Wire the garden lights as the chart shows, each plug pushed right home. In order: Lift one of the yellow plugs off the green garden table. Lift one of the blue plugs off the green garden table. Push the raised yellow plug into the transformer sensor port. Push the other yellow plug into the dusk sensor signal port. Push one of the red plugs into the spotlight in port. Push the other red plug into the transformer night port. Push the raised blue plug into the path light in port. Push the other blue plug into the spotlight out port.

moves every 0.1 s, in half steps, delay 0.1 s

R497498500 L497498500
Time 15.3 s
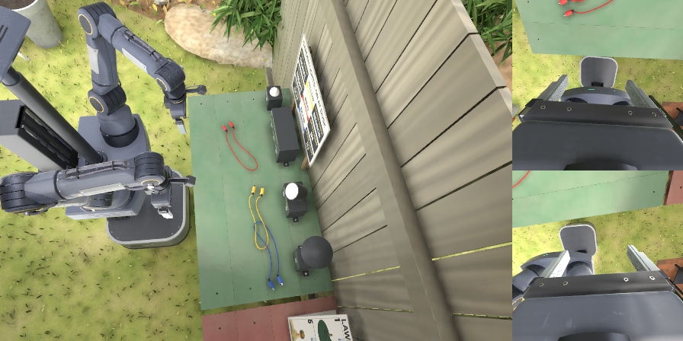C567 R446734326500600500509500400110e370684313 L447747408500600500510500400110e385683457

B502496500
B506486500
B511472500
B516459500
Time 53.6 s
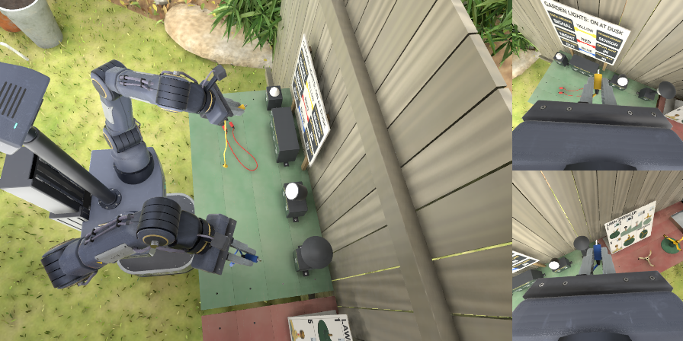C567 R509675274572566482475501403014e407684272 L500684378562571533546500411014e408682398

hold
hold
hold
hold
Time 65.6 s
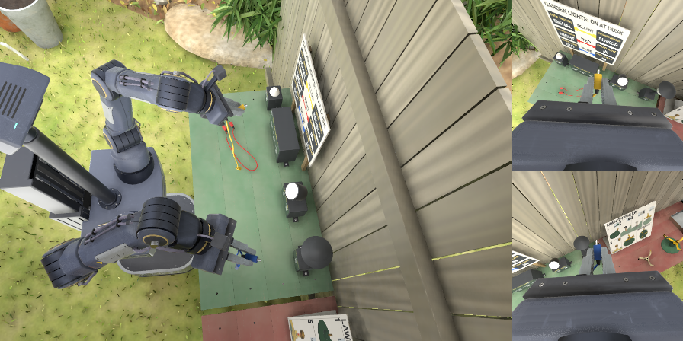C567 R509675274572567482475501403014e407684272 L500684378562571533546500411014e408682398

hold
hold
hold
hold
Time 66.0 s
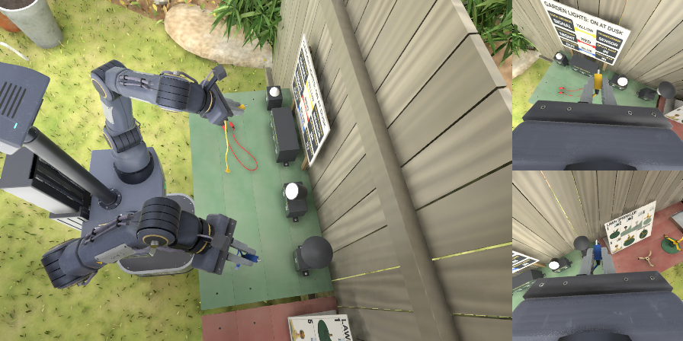C567 R509675274572566482475501403014e407684272 L500684378562571533546500411014e408682398

hold
hold
hold
hold
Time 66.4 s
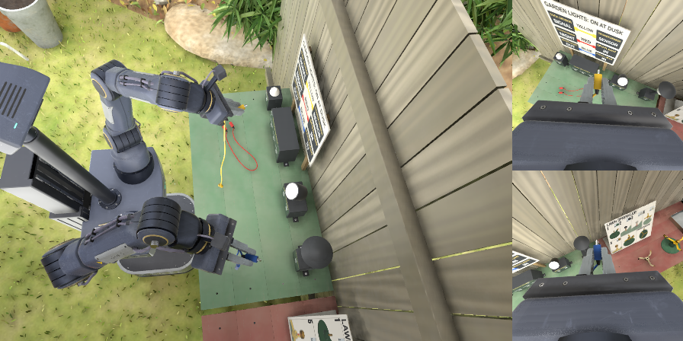C567 R509675274572567482475501403014e407684272 L500684378562571533546500411014e408682398

hold
hold
hold
hold
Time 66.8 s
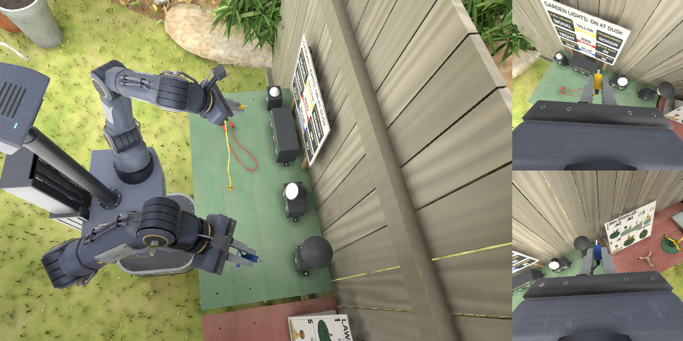C567 R509675274572566482475501403014e407684272 L500684378562571533546500411014e408682398

hold
hold
hold
hold
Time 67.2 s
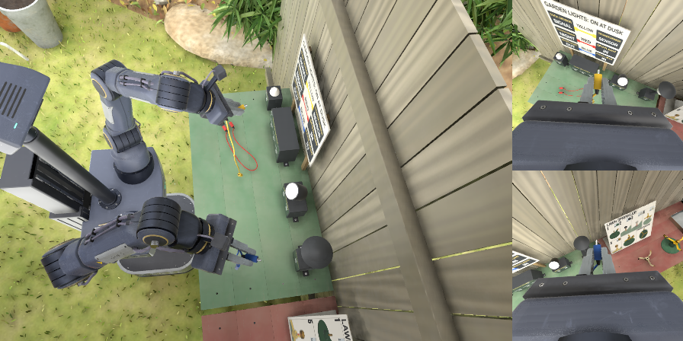C567 R509675274572566482475501403014e407684272 L500684378562571533546500411014e408682398

hold
hold
hold
hold
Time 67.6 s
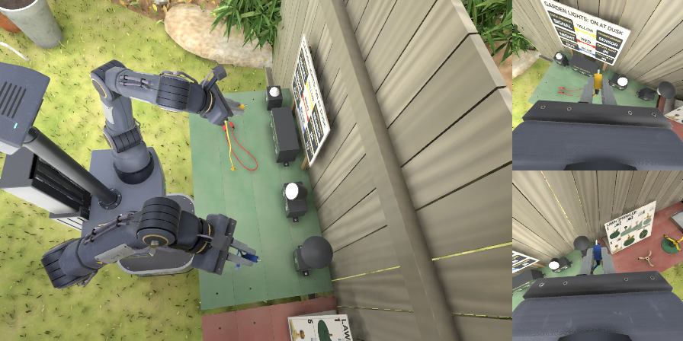C567 R509675274572566482475501403014e407684272 L500684378562571533546500411014e408682398

hold
hold
hold
hold
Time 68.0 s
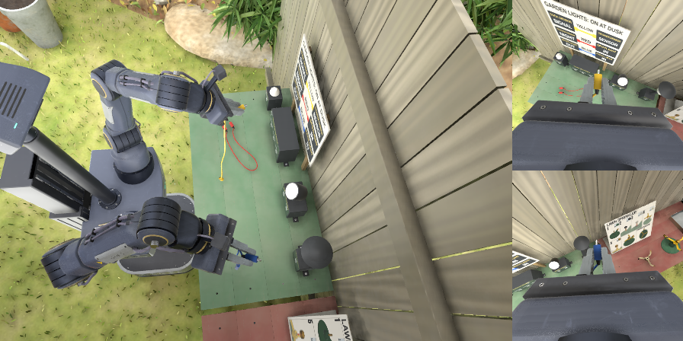C567 R509675274572566482475501403014e407684272 L500684378562571533546500411014e408682398

hold
hold
hold
hold
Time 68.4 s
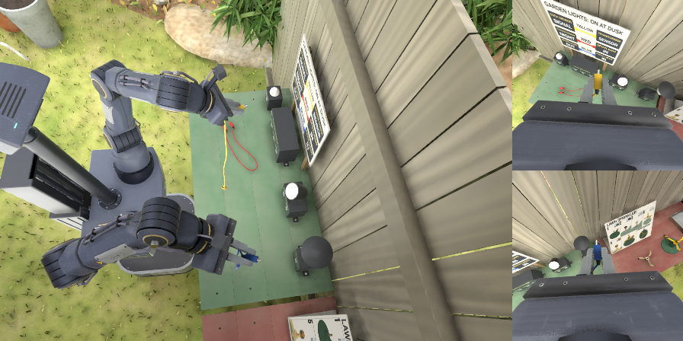C567 R509675274572566482475501403014e407684272 L500684378562571533546500411014e408682398

hold
hold
hold
hold
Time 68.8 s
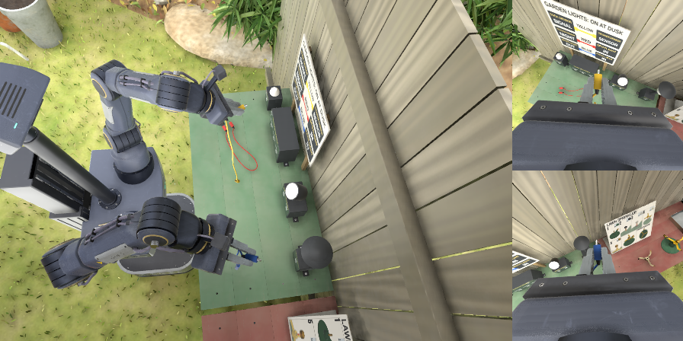C567 R509675274572567482475501403014e407684272 L500684378562571533546500411014e408682398

hold
hold
hold
hold
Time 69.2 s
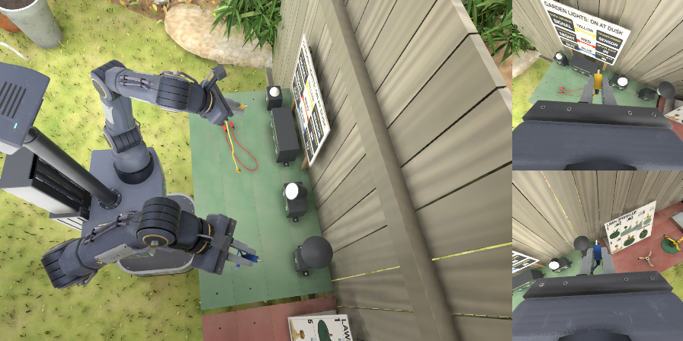C567 R509675274572566482475501403014e407684272 L500684378562571533546500411014e408682398

hold
hold
hold
hold
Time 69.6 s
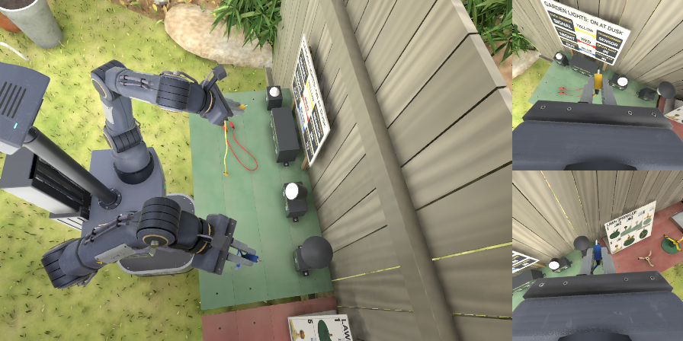C567 R509675274572566482475501403014e407684272 L500684378562571533546500411014e408682398

hold
hold
hold
hold
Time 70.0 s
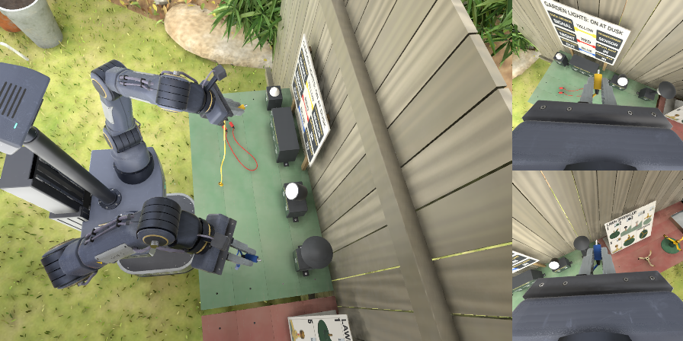C567 R509675274572567482475501403014e407684272 L500684378562571533546500411014e408682398

hold
hold
hold
hold
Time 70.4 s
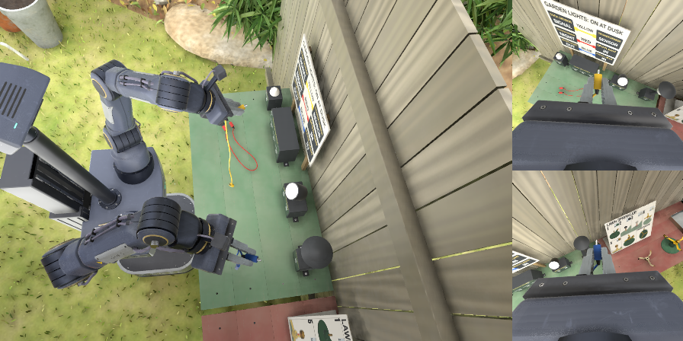C567 R509675274572566482475501403014e407684272 L500684378562571533546500411014e408682398

hold
hold
hold
hold
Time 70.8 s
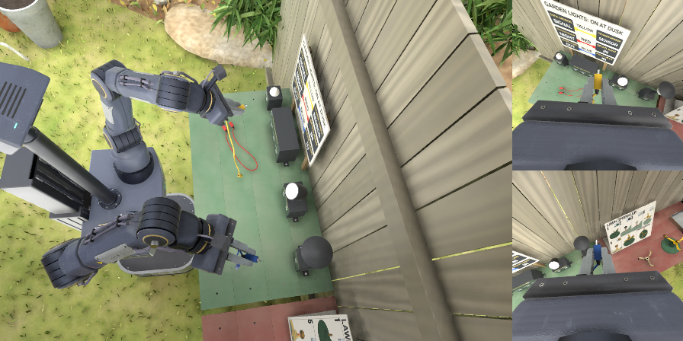C567 R509675274572567482475501403014e407684272 L500684378562571533546500411014e408682398

hold
hold
hold
hold
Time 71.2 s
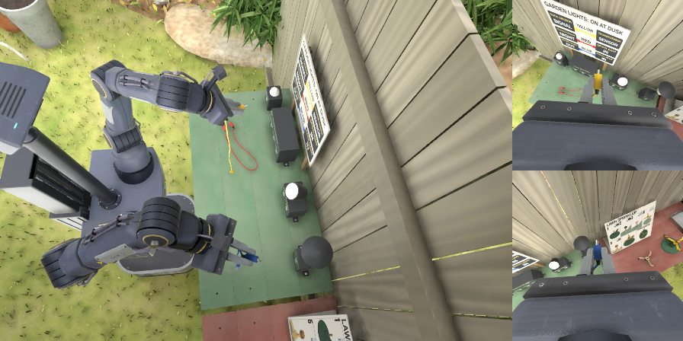C567 R509675274572566482475501403014e407684272 L500684378562571533546500411014e408682398

hold
hold
hold
hold
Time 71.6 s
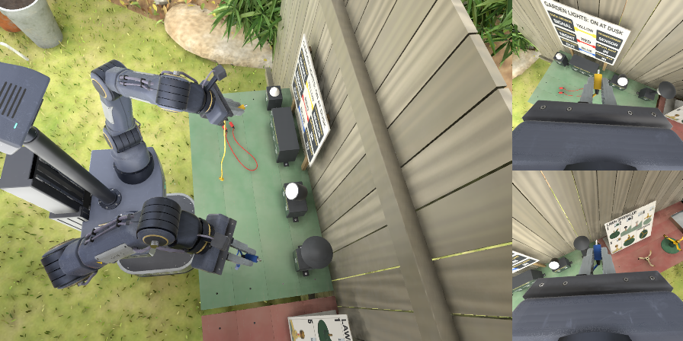C567 R509675274572566482475501403014e407684272 L500684378562571533546500411014e408682398

hold
hold
hold
hold
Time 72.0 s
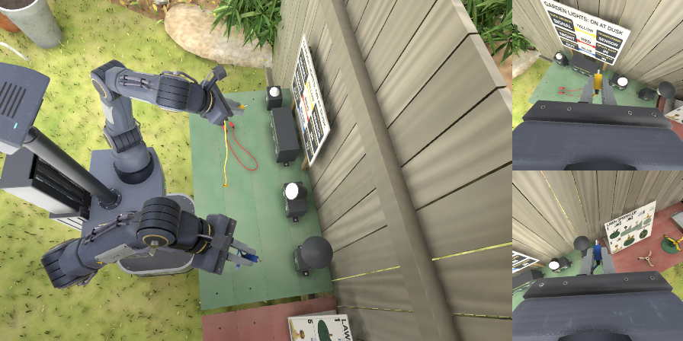C567 R509675274572567482475501403014e407684272 L500684378562571533546500411014e408682398

hold
hold
hold
hold
